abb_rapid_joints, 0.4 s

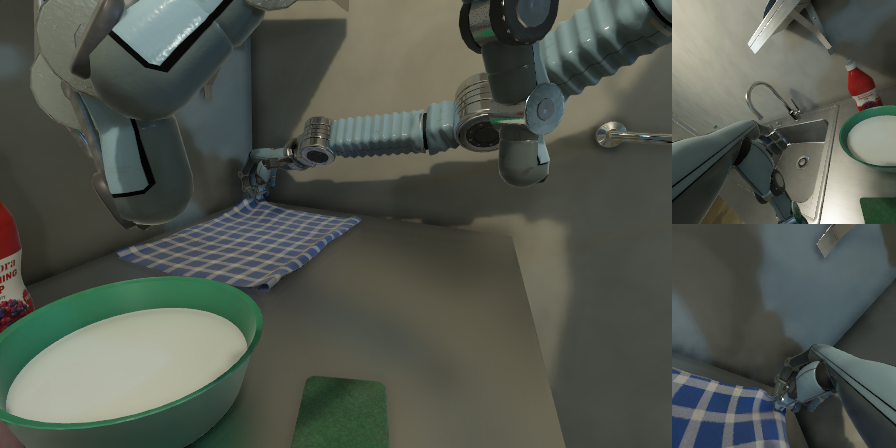R joints 6 52 23 46 -7 -32 61, 338 -844 949, 7 -24 -97, 28 -93 25, 0, tips 16 78 127, 25 91 128, 6 91 128, -11 90 123, -28 93 106. L joints 57 11 -46 112 9 -113 64, 492 -83 1142, 0 0 -100, -100 0 0, 108, tips 16 -23 126, 25 -155 127, 7 -155 127, -11 -156 122, -28 -156 103. Torso joints 531. Camera 559 24 1157, -42 -86 -30, -90 43 5
T_ROB_R: MoveAbsJ [6.0,51.8,22.6,46.4,-7.4,-32.5,61.2], vmax, fine, tool0;
T_ROB_R: g_MoveTo 0.0;
T_ROB_R: Set_thumb [15.7,78.0,126.7];
T_ROB_R: Set_index [24.6,91.2,127.6];
T_ROB_R: Set_middle [6.4,91.3,127.8];
T_ROB_R: Set_ring [-11.1,89.7,122.5];
T_ROB_R: Set_little [-27.9,92.9,106.5];
T_ROB_L: MoveAbsJ [57.3,10.8,-46.3,111.7,8.7,-112.6,63.8], vmax, fine, tool0;
T_ROB_L: g_MoveTo 108.0;
T_ROB_L: Set_thumb [16.1,-22.9,126.4];
T_ROB_L: Set_index [24.9,-155.2,127.3];
T_ROB_L: Set_middle [6.5,-155.1,127.3];
T_ROB_L: Set_ring [-11.4,-155.8,122.5];
T_ROB_L: Set_little [-28.0,-155.7,103.1];
Set_torso [531.1];

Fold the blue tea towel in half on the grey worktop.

T_ROB_R: MoveAbsJ [7.5,51.6,22.5,42.8,-9.3,-30.1,62.1], vmax, fine, tool0;
T_ROB_R: g_MoveTo 0.3;
T_ROB_R: Set_thumb [16.8,86.8,124.0];
T_ROB_R: Set_index [23.2,85.6,125.7];
T_ROB_R: Set_middle [6.5,87.4,126.8];
T_ROB_R: Set_little [-27.8,93.4,106.4];
T_ROB_L: MoveAbsJ [57.3,10.7,-46.3,111.7,8.7,-112.6,63.8], vmax, fine, tool0;
